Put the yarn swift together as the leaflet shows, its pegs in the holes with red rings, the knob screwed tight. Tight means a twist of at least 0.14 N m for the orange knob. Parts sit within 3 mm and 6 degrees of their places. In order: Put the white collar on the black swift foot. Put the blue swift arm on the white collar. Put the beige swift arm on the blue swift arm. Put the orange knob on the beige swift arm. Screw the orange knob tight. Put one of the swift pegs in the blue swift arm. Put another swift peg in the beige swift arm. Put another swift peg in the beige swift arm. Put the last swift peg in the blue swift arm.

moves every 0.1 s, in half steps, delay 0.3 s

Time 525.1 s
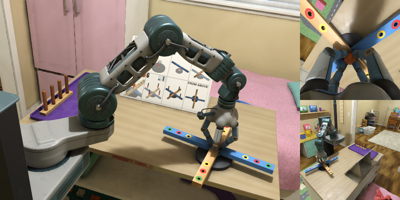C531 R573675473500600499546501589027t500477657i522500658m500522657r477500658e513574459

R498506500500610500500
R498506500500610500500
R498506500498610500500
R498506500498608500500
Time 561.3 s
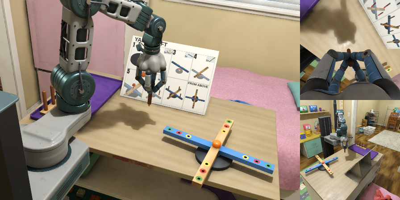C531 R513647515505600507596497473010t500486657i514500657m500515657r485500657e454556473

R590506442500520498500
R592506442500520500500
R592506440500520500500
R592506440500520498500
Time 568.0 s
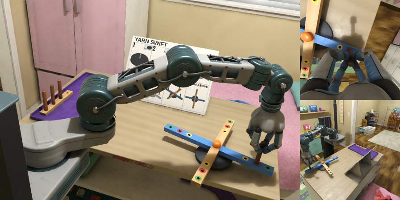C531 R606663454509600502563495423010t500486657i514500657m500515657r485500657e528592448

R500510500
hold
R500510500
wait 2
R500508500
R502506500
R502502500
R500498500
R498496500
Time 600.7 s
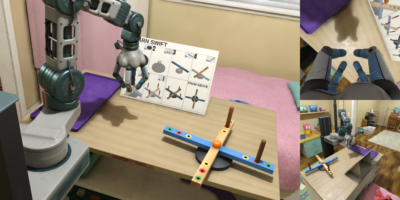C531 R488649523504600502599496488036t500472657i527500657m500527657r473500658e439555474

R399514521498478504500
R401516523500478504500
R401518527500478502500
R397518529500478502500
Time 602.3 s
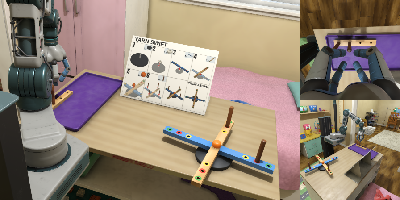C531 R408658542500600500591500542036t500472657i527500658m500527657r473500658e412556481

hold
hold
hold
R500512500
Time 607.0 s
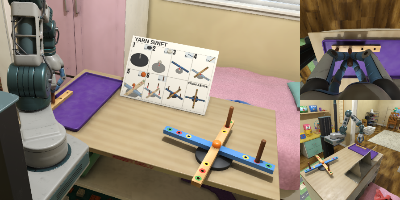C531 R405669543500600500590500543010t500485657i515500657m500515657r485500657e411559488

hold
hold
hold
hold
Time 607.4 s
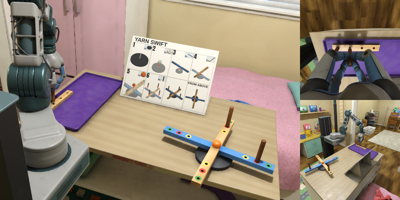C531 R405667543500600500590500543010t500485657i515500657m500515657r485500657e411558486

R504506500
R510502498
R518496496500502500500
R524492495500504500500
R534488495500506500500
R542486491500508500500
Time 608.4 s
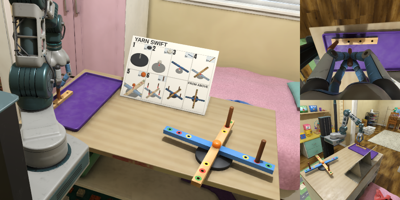C531 R413662541500600500592500539010t500485657i515500657m500515657r485500657e415557482

R589496466500520500500
R589498464500520500500
R591500462498522500500
R593500462498524498500
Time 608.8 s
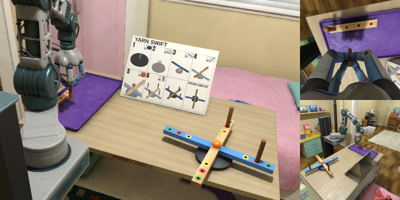C531 R429658535500600500596500528010t500485656i515500657m500515657r485500657e420555475

R593500460500522498500
R591500458500522500500
R591500456498524500500
R589502454498524498500
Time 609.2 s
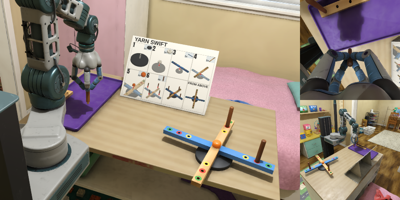C531 R449656527500600500599500513010t500485656i515500657m500515657r486500657e425555470

R587504452500524498500
R587504448500524500500
R585504444500524500500
R582506440498524500500
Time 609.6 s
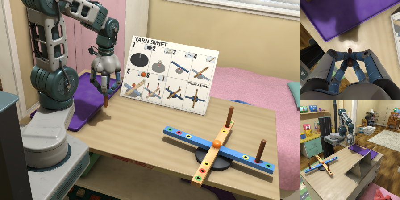C531 R468655518500600500600500495010t500485656i515500657m500515657r486500657e430555468

R580506436498524498500
R580508434500524498500
R578508436500524500500
R576506436500526500500
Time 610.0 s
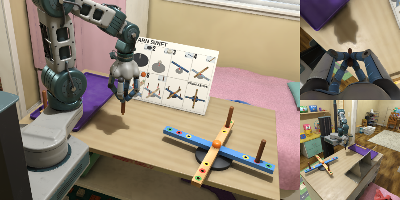C531 R487654506499600500597501477010t500485656i515500657m500515657r486500657e437555467

R576504432498526500500
R576504428498524498500
R574506430500524498500
R570506434500524498500m500482490
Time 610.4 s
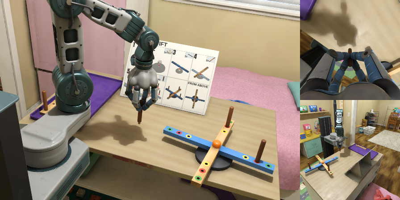C531 R503654492499600500592501460010t500485656i515500657m500515657r486500657e445555467

R570506432500524500500
R570506430500522500500
R570506428500522500500
R570508428498522498500
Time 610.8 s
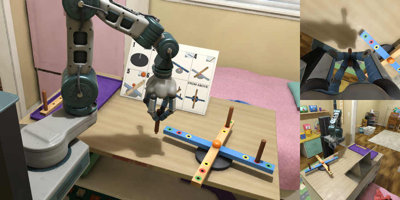C531 R519653477500600500583500444010t500485656i515500657m500515657r486500657e457555465

R572510430498520498500
R570512434500518498500
R562512438500516500500
R553512445500512500500
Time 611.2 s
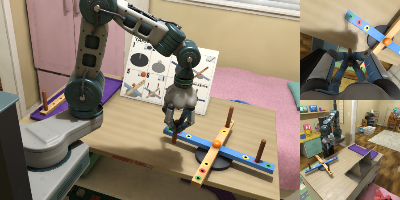C531 R534653461500600500572500431010t500485656i515500657m500515657r486500657e470556460

R545514453500510498500
R539516461500510498500
R529516469498508498500
R521516475498506498500
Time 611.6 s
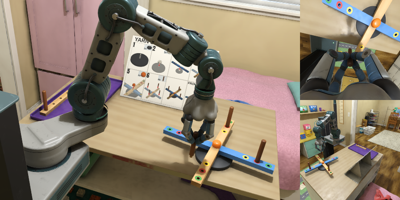C531 R548654448499600500564501423010t500485656i515500657m500515657r486500657e484559454

R512514482
R508512488500502500500
hold
hold
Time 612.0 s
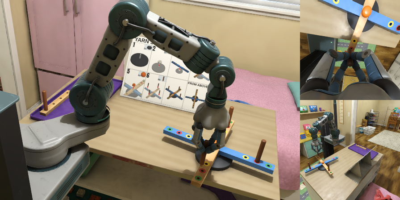C531 R555656440500600500559500419010t500485656i515500657m500515657r486500657e490561450

hold
hold
hold
R498512502
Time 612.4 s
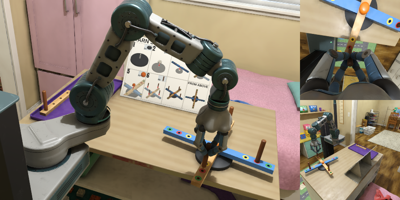C531 R556656439500600500558500418010t500485656i515500657m500515657r486500657e491561449

R498518502
R500518502
R502516502
hold
hold
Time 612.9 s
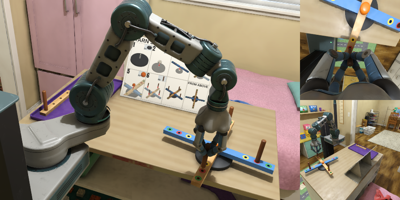C531 R555657439500600500558500418010t500485656i515500657m500515657r486500657e492561450

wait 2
R500508498
hold
R500510498
hold
R500510500
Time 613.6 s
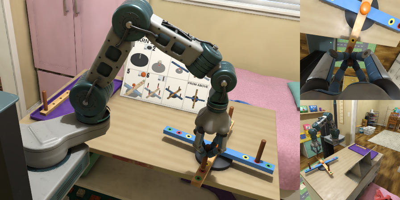C531 R556658439500600500558500419010t500485656i515500657m500515657r486500657e492562450

R500512500
hold
R498512498
R498512500
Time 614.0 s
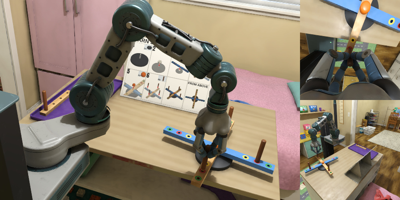C531 R556659439500600500558500418010t500485656i515500657m500515657r486500657e492562449

R500512500
R502512502
hold
R500512500
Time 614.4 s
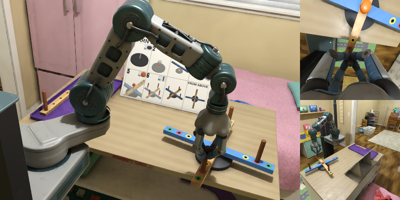C531 R556660439500600500558500418010t500485656i515500657m500515657r486500657e493562449

R500512500
R500512500
R500512500
R500512500
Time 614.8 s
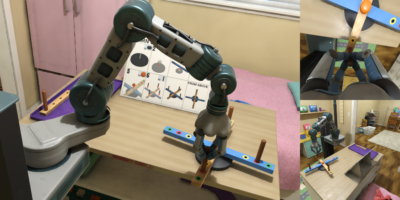C531 R556660439500600500558500418010t500485656i515500657m500515657r486500657e493562449

hold
R500510500
hold
hold
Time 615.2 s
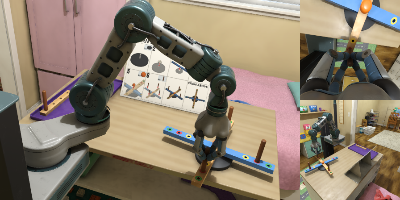C531 R556661439500600500558500418010t500485656i515500657m500515657r486500657e494562449

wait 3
R500510500
hold
R498510500
hold
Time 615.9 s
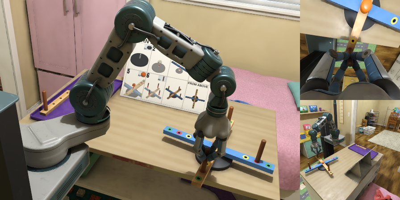C531 R556662439500600500558500418010t500485656i515500657m500515657r486500657e494562449

R500508500
hold
Rt500506497i488500494m500488493r511500494
Rt500501500i497500499m500497499r503500499
Rt500498500i502500500m500502500r498500500
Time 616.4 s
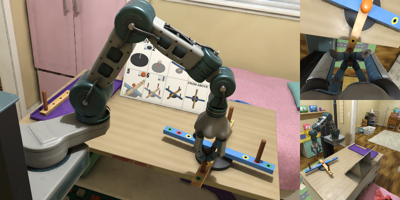C531 R556662439500600500558500418010t500485656i515500657m500515657r486500657e494562449

Rt500496500i504500500m500504500r496500500
Rt500493500i507500500m500507500r493500500
Rt500489500i512500500m500512500r488500500
Ri509500500m500509500r491500500
Rt500495500
hold
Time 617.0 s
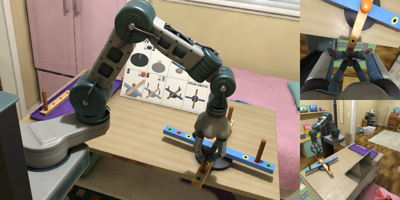C531 R556662439500600500558500418021t500480657i520500657m500520657r480500657e494562449

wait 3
R500506500
R500502500
R498496502
R498488502
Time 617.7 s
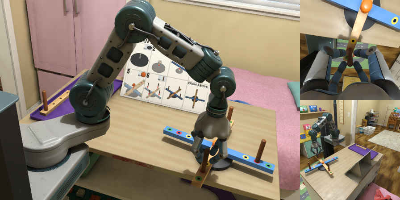C531 R556662439500600500558500418036t500473657i528500657m500527657r473500657e494562449

R500480500
R502474500
R504470500
R502470500
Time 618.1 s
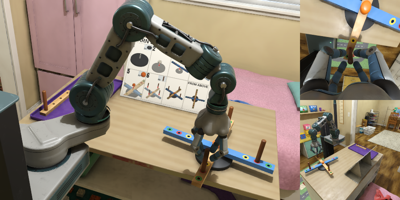C531 R556659439500600500558500419036t500473657i528500657m500527657r473500657e493562450

R500476500
R500490500
hold
hold
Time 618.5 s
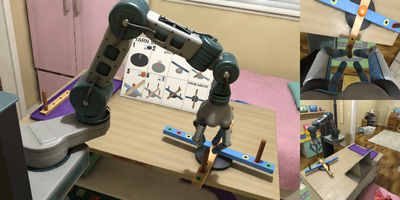C531 R556651439500600500558500418036t500473657i528500657m500527657r473500657e490560450

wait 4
R494508506
R488506514500498500500
R479502525500494500500
R471498535500492500500
